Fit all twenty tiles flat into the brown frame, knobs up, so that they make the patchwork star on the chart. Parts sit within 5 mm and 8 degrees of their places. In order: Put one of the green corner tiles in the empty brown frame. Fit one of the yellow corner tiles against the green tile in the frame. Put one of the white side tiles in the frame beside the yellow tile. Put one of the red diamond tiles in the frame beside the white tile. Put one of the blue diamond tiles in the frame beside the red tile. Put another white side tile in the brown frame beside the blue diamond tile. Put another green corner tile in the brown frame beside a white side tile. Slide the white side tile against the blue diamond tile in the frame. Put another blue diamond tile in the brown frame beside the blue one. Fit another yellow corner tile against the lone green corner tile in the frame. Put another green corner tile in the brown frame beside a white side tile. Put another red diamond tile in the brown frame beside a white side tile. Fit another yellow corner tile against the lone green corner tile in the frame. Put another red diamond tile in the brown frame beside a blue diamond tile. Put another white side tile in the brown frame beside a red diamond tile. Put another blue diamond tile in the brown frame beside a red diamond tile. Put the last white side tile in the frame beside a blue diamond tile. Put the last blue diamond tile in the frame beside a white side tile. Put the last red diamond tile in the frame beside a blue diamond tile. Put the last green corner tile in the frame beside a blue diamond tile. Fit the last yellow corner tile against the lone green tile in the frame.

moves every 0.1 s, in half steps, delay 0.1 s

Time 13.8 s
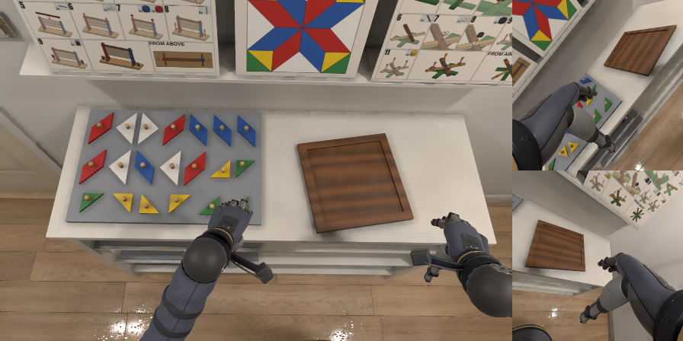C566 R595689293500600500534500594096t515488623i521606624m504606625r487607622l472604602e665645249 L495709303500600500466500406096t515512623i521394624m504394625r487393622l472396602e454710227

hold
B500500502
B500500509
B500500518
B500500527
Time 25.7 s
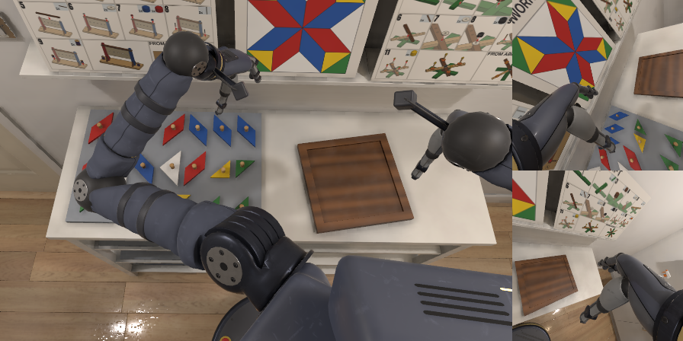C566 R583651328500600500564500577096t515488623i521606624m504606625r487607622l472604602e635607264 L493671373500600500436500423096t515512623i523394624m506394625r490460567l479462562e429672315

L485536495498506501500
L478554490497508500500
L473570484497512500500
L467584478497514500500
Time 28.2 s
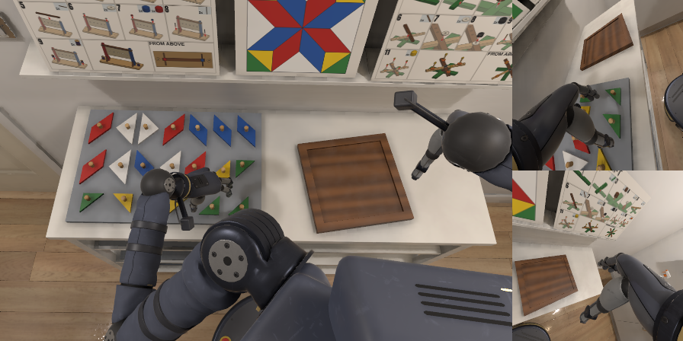C566 R583651328500600500564500577096t515488623i521606624m504606625r487607622l472604602e635607264 L475741336500600500414500450083t515503624i523407625m506403625r491460566l478461560e446698248

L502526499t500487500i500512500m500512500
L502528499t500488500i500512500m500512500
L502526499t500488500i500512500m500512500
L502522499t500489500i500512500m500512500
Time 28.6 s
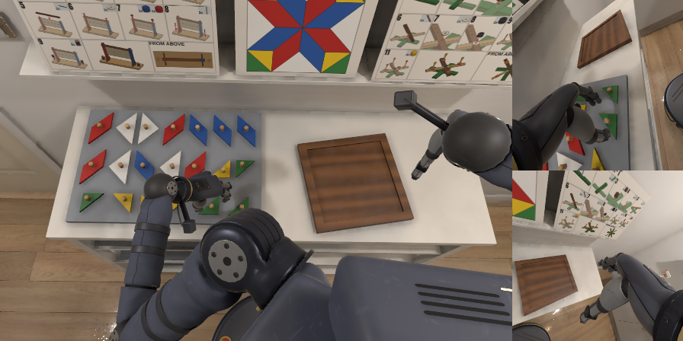C566 R583651328500600500564500577096t515488623i521606624m504606625r487607622l472604602e635607264 L476747336500600500414500450054t515488624i524422625m506418625r491460566l478461560e448700248

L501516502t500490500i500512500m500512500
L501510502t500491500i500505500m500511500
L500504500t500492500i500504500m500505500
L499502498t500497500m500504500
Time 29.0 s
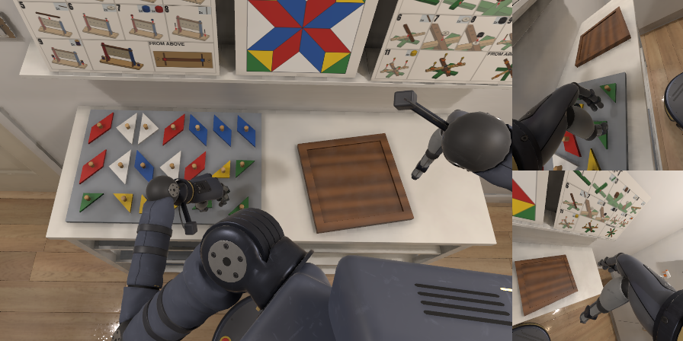C566 R583651328500600500564500577096t515488623i521606624m504606625r487607622l472604602e635607264 L476750336500600500414500450028t515476624i524433625m506433625r491460566l478461560e449701248

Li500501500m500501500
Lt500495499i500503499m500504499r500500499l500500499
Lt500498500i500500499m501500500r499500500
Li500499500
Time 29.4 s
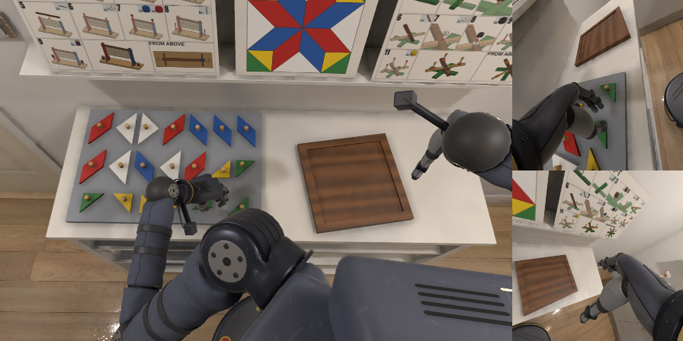C566 R583651328500600500564500577096t515488623i521606624m504606625r487607622l472604602e635607264 L476751335500600500414500450021t515472624i524436625m506436625r490460566l478461559e449701248

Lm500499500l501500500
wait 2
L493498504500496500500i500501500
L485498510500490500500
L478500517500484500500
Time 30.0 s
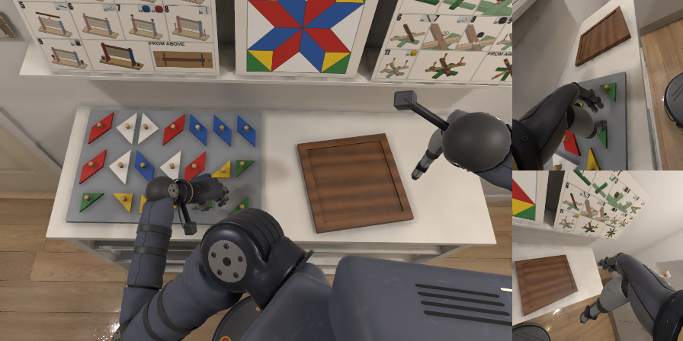C566 R583651328500600500564500577096t515488623i521606624m504606625r487607622l472604602e635607264 L475750336500600500414500449022t515472624i524434625m506435625r490460566l479461559e449701248

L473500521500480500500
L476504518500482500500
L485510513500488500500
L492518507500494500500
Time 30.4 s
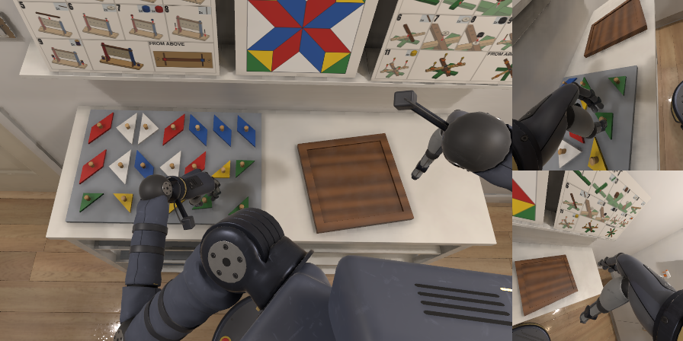C566 R583651328500600500564500577096t515488623i521606624m504606625r487607622l472604602e635607264 L470751340500600500422500438022t515472624i524435625m506435625r490460566l479461559e449702249

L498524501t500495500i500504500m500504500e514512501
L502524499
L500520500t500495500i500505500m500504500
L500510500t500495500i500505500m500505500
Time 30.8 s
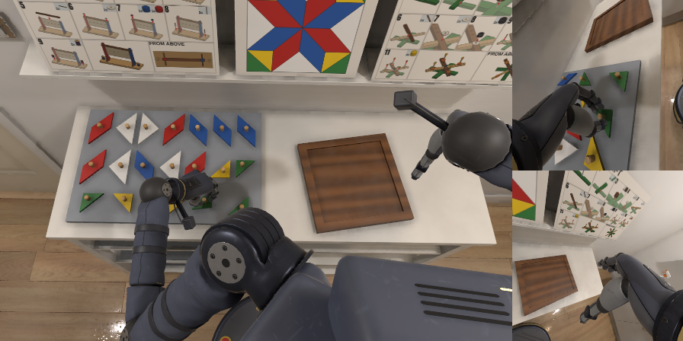C566 R583651328500600500564500577096t515488623i521606624m504606625r487607622l472604602e635607264 L469755341500600500423500436016t515469625i524438625m506438625r490460566l479461559e452704249

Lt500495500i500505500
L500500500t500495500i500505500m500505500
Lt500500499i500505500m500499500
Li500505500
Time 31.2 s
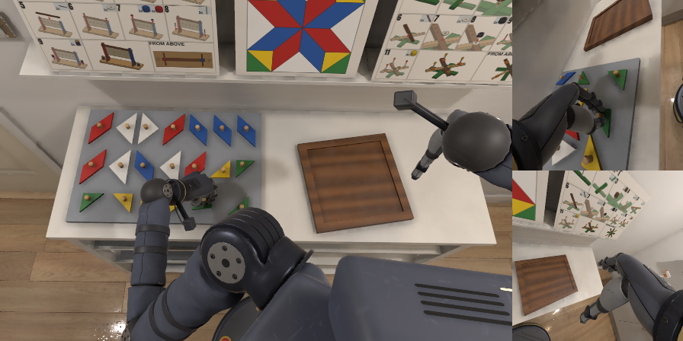C566 R583651328500600500564500577096t515488623i521606624m504606625r487607622l472604602e635607264 L469757341500600500423500436008t515465625i524444625m506441626r490460566l479461559e452704250

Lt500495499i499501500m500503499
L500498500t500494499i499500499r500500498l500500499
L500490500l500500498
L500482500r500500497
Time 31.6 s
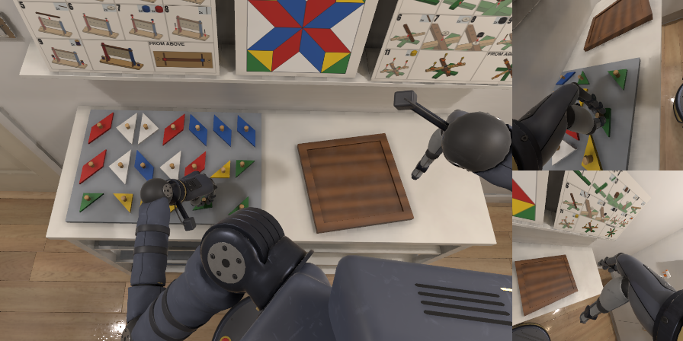C566 R583651328500600500564500577096t515488623i521606624m504606625r487607622l472604602e635607264 L469757341500600500423500436005t515464625i523447625m506441626r490460566l479461559e452704250

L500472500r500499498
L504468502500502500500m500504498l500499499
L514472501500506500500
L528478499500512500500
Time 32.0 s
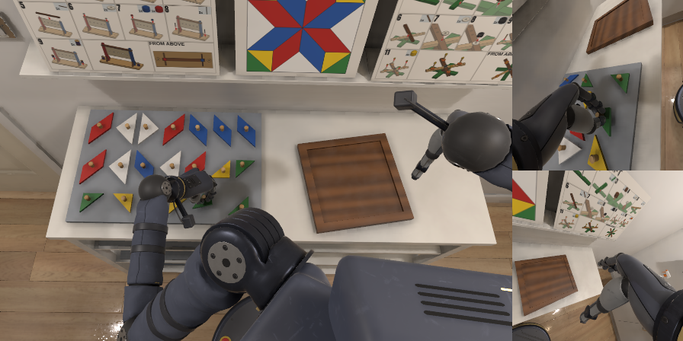C566 R583651328500600500564500577096t515488623i521606624m504606625r487607622l472604602e635607264 L469752341500600500423500436005t516463624i523446625m506440626r490459563l479461557e450703250

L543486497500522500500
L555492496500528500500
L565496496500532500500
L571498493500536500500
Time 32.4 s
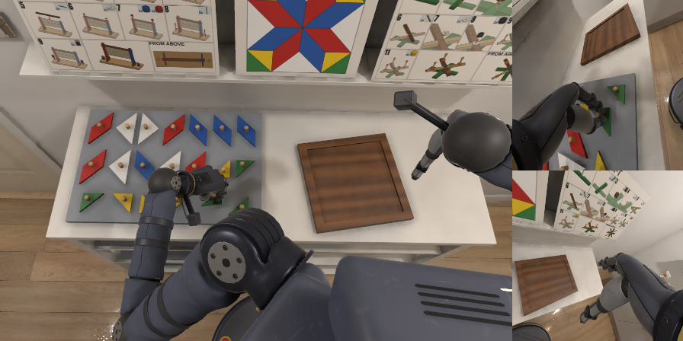C566 R583651328500600500564500577096t515488623i521606624m504606625r487607622l472604602e635607264 L478748340500600500414500449005t516463624i523447625m506441626r490459563l478460557e448702253

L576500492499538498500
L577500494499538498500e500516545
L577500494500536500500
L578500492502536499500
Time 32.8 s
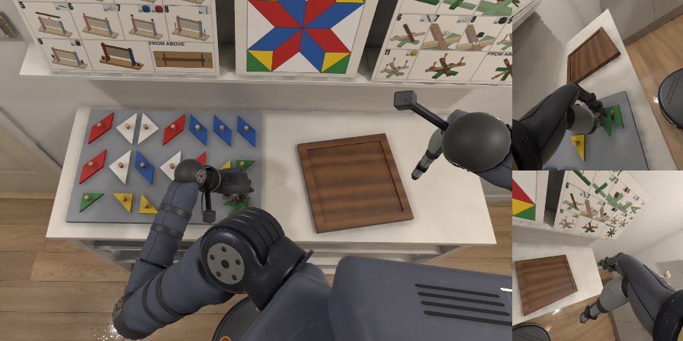C566 R583651328500600500564500577096t515488623i521606624m504606625r487607622l472604602e635607264 L495748339500600500403500475005t516463624i523447625m506441626r490459563l478460557e446705262

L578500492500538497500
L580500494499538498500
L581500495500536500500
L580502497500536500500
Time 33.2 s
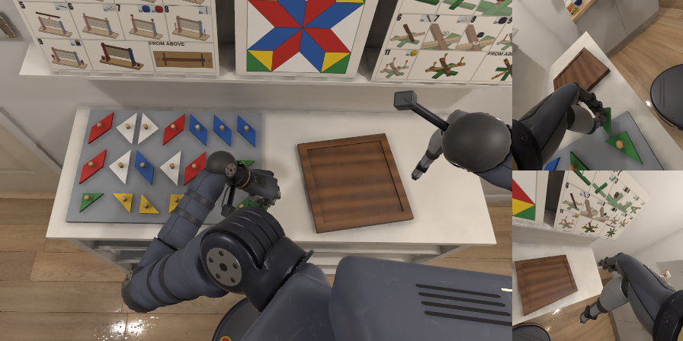C566 R583651328500600500564500577096t515488623i521606624m504606625r487607622l472604602e635607264 L512748337500600500400500504005t516463624i523447625m506441626r490459563l478460557e447708276

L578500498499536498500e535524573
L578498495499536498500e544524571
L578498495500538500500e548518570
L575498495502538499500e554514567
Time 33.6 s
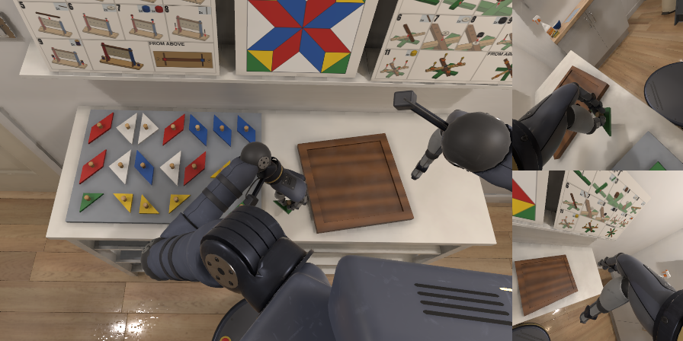C566 R583651328500600500564500577096t515488623i521606624m504606625r487607622l472604602e635607264 L530748336500600500405500532005t516463624i523447625m506441626r490459563l478460557e455713292

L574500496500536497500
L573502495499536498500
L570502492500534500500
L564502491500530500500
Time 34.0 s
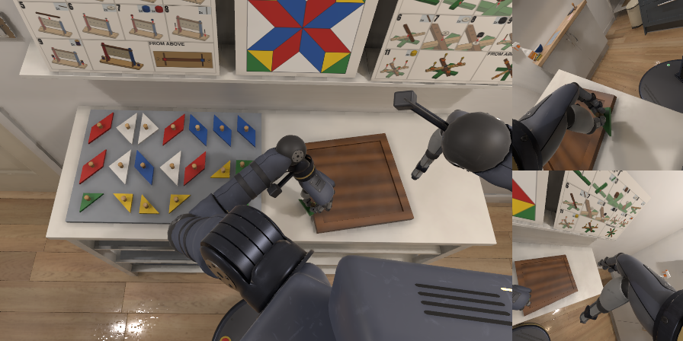C566 R583651328500600500564500577096t515488623i521606624m504606625r487607622l472604602e635607264 L547748335500600500418500558005t516463624i523447625m506441626r490459563l478460557e468716307

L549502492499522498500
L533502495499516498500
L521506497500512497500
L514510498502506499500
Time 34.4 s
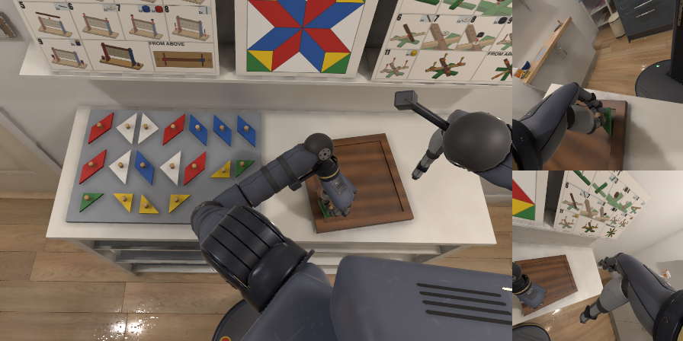C566 R584651328500600500564500577096t515488623i521606624m504606625r487607622l472604602e635607264 L558749334500600500430500572005t516463624i523447625m506441626r490459563l478460557e479717314

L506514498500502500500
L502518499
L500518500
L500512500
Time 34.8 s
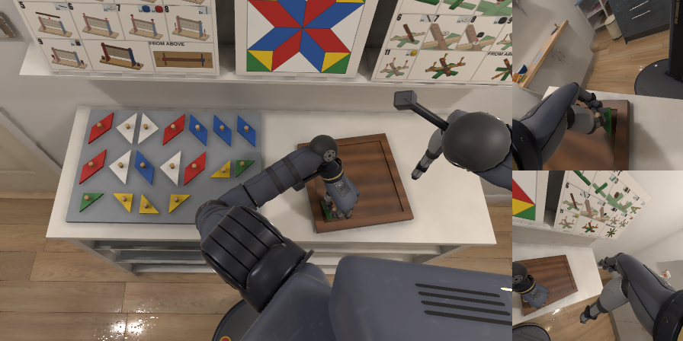C566 R583651328500600500564500577096t515488623i521606624m504606625r487607622l472604602e635607264 L560752334500600500433500574005t516463624i523447625m506441626r490459563l478460557e481717314

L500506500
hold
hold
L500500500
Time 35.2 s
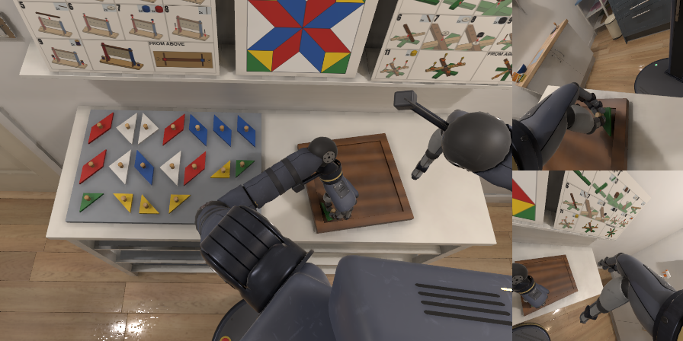C566 R583651328500600500564500577096t515488623i521606624m504606625r487607622l472604602e635607264 L560754334500600500432500574005t516463624i523447625m506441626r490459563l478460557e480717314

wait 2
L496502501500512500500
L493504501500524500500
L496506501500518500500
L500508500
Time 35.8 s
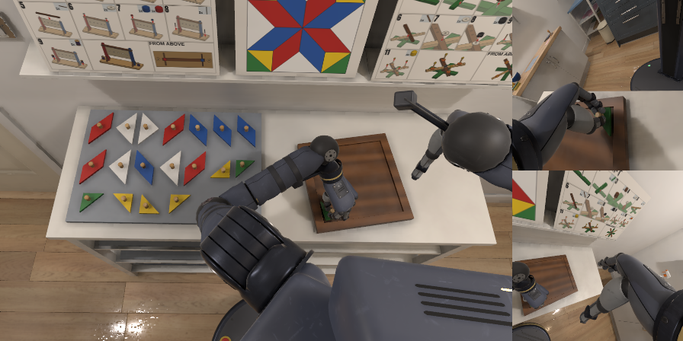C566 R583651328500600500564500577096t515488623i521606624m504606625r487607622l472604602e635607264 L559755334500600500441500580005t516463624i523447625m506441626r490459563l478460557e481716316

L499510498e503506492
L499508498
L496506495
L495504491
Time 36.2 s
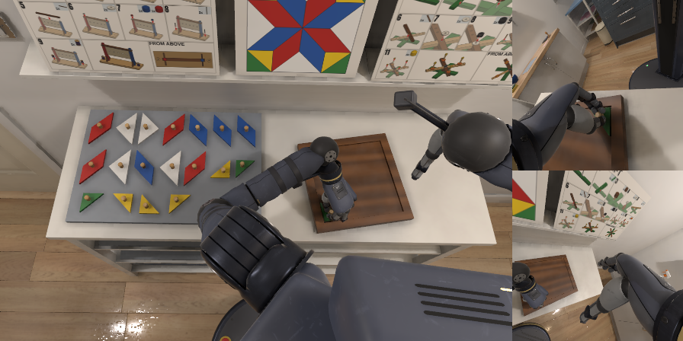C566 R583651328500600500564500577096t515488623i521606624m504606625r487607622l472604602e635607264 L559757334500600500441500581005t516463624i523447625m506441626r490459563l478460557e482717315

L494502490
L495500491t499497499i500499500m500503499
L497500497t500499500i500499500m500501500
L501502502t500501500m500499500
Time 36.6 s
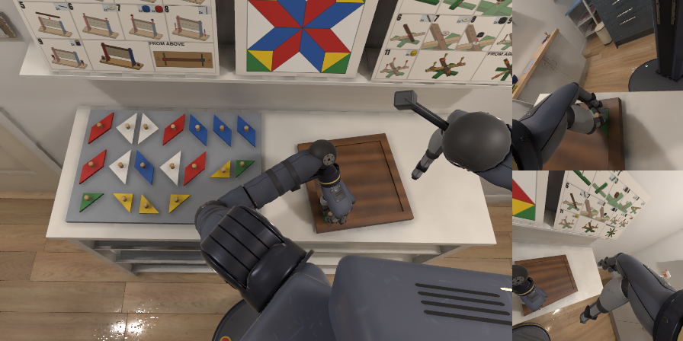C566 R583651328500600500564500577096t515488623i521606624m504606625r487607622l472604602e635607264 L558757332500600500441500581005t516463624i523446625m506441626r490459563l478460557e480717314

Lt500503500i500497500m500498500
Lt500509500i500490501m500492500r500500501l500500501
Lm500494500r500500502
Ll500500501
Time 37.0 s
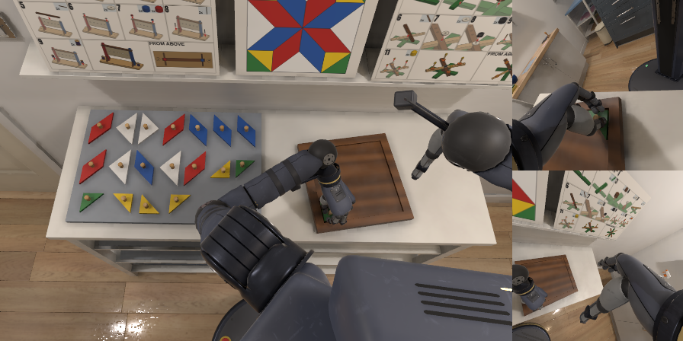C566 R583651328500600500564500577096t515488623i521606624m504606625r487607622l472604602e635607264 L558758332500600500441500581015t516468624i523440625m506436626r490459563l478460557e480717314

Li500497500r500500502l501500501
hold
L498494501r500501501
L498486501l500501501
L496478501
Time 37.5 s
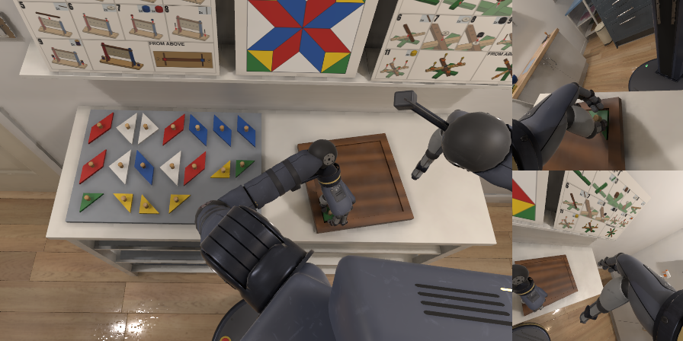C566 R583651328500600500564500577096t515488623i521606624m504606625r487607622l472604602e635607264 L558757332500600500441500581022t516472624i523435625m506434626r490459565l479460558e480717314

L490474501500498500500
L476472503500494500500
L459474502500492500500
L438478502500490500500
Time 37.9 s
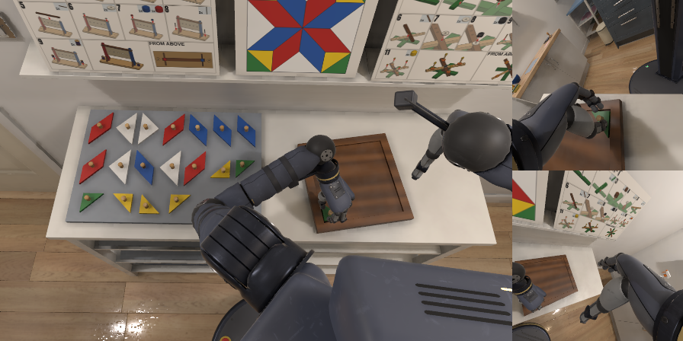C566 R584651328500600500564500577096t515488623i521606624m504606625r487607622l472604602e635607264 L555752333500600500440500580022t516472624i523435625m506434626r490460566l478461559e477716315

L420482503500488500500
L406488503500484500500m500501499e419478462
L398494505500482500500e415472452
L395496507498482501500e417466451
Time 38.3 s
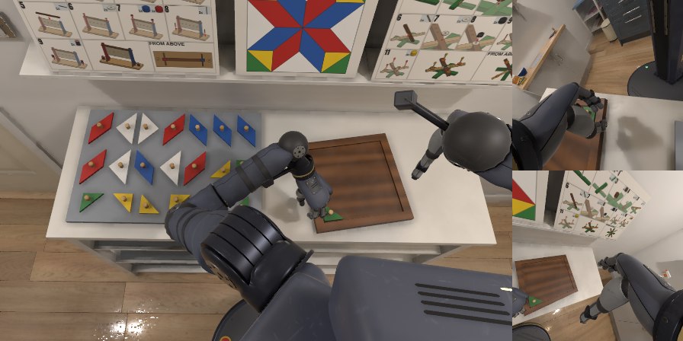C566 R583651328500600500564500577096t515488623i521606624m504606625r487607622l472604602e635607264 L541748333501600500434500575022t516472624i523435625m506434626r490460566l478461559e462712309

L393498509498484501500e425462448
L396502509501484502500e435464445
L397504508501484502500e447468443
L397504508498484501500
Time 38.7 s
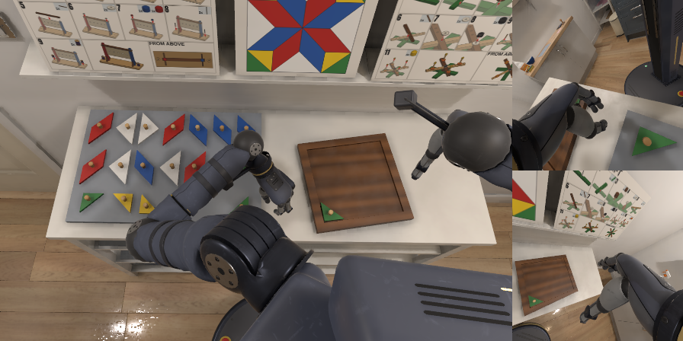C566 R583651328500600500564500577096t515488623i521606624m504606625r487607622l472604602e635607264 L514747335501600500423500564022t516472624i523435625m506435625r490460566l478461559e445704297

L396502506498482501500
L395498505500482503500
L396494503501484502500
L396500503500484500500
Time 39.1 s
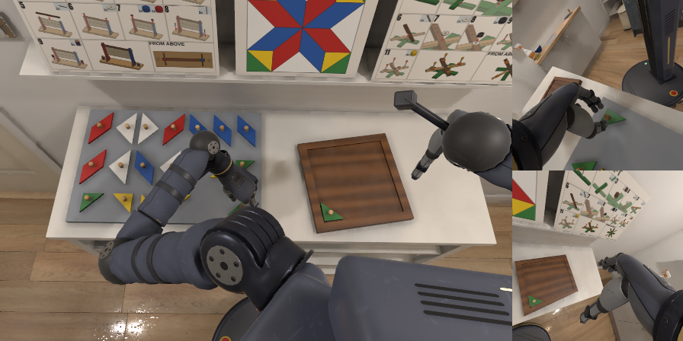C566 R583651328500600500564500577096t515488623i521606624m504606625r487607622l472604602e635607264 L491747337500600500415500553022t516472624i523435625m506435625r490460566l478461559e436697285

L398506505498482501500
L402508507500482503500
L406508508500484503500
L402502507498484501500
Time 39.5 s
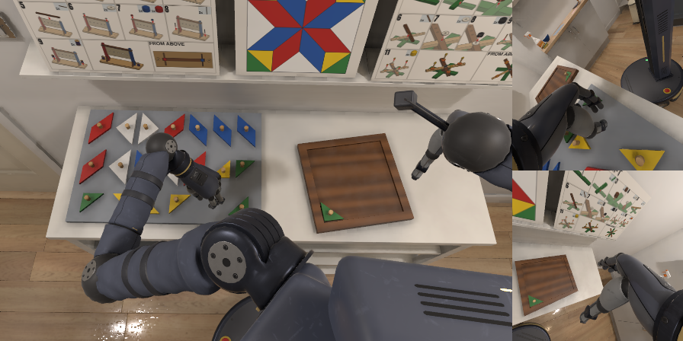C566 R583651328500600500564500577096t515488623i521606624m504606625r487607622l472604602e635607264 L468748338501600500409500541022t516472624i523435625m506435625r490460566l478461559e432692276

L398498505500482500500
L396496503501482502500
L398496502500484503500
L398498502500484503500
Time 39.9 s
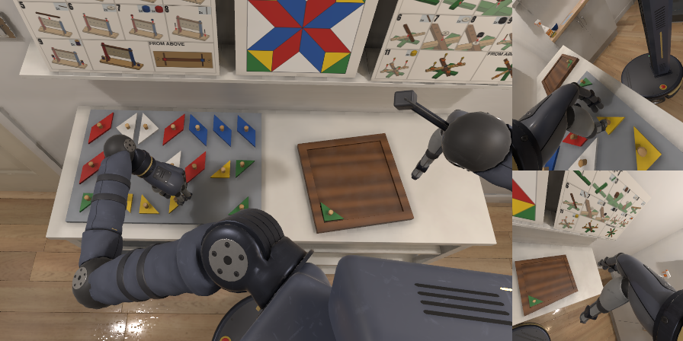C566 R583651328500600500564500577096t515488623i521606624m504606625r487607622l472604602e635607264 L449748339501600500404501530022t516472624i523435625m506435625r490460566l478461559e430689274

L399500504501484502500
L406504503500484500500
L418508503498486501500
L436508506500490503500
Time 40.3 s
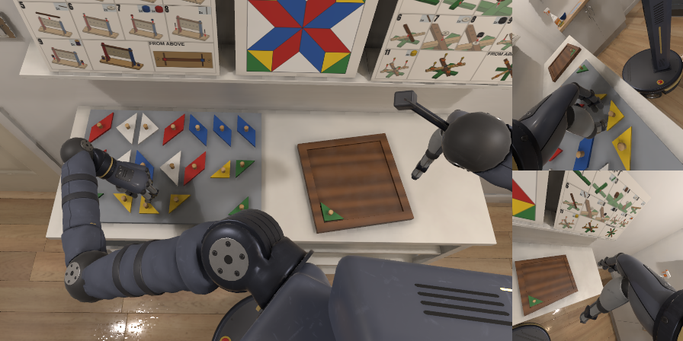C566 R583651328500600500564500577096t515488623i521606624m504606625r487607622l472604602e635607264 L423748340501600500401501516022t516472624i523435625m506435625r490460566l478461559e427685277

L451508505500492503500
L470510502
L487510501
L496508498501498502500
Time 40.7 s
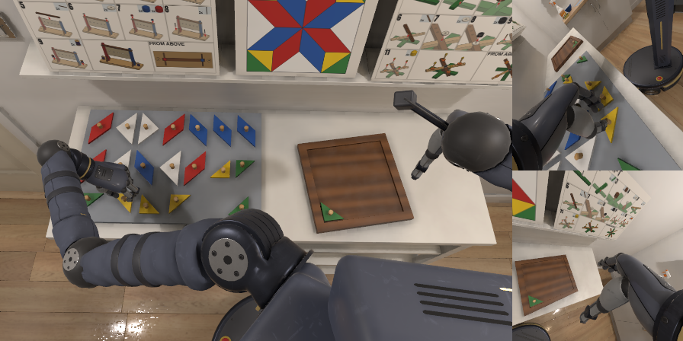C566 R583651328500600500564500577096t515488623i521606624m504606625r487607622l472604602e635607264 L412749341501600500400501509022t516472624i523435625m506435625r490460566l478461559e426683283

hold
L500500500500500500500
hold
hold
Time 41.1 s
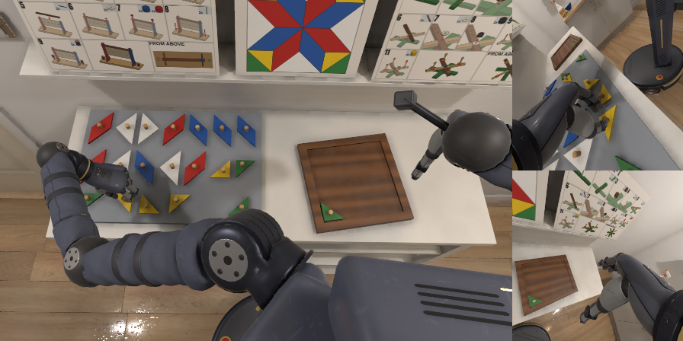C566 R583651328500600500564500577096t515488623i521606624m504606625r487607622l472604602e635607264 L411751341500600500400500509022t516472624i523435625m506435625r490460566l478461559e426684283

hold
L496502501
L491506502
L491514502
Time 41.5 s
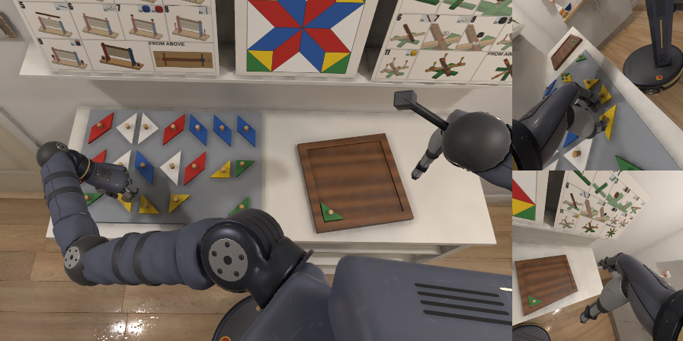C566 R583651328500600500564500577096t515488623i521606624m504606625r487607622l472604602e635607264 L411751341500600500400500509022t516472624i523435625m506435625r490460566l478461559e426684284

L496522501t499496500i501504500m500504500
L500524500t499495500i501505500
L500522500t500495500i500505500m500504500
L500512500t500495500i500506500m500505500
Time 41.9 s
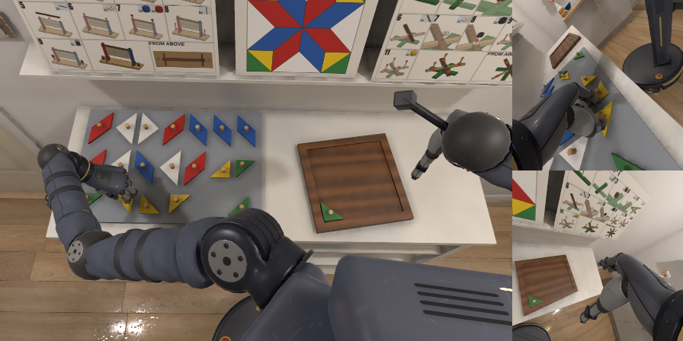C566 R583651328500600500564500577096t515488623i521606624m504606625r487607622l472604602e635607264 L410755341500600500400500509016t515469624i524438626m506438625r490460566l478461559e427685286

Lt500496500i500506500
Lt500496500i500506500m500505500
Lt500501500i500506500m500499500
Lt500496499i499502499m500502499
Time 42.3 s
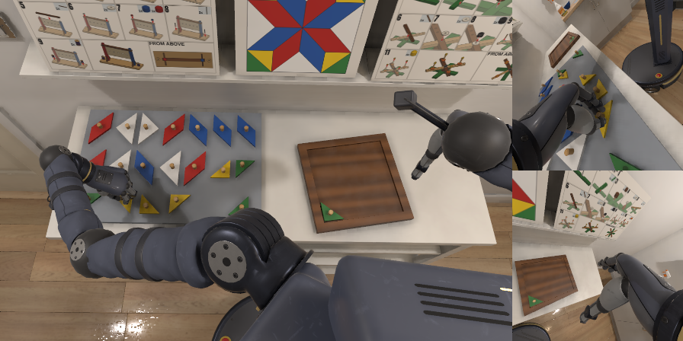C566 R583651328500600500564500577096t515488623i521606624m504606625r487607622l472604602e635607264 L410757341500600500400500509008t515465625i524444626m506442626r490460566l478461559e428685287

Li499500499r500499498l501500499
Lt500494499i500500499m500504499l501500498
L500492500r500499498
L502482499r500500498
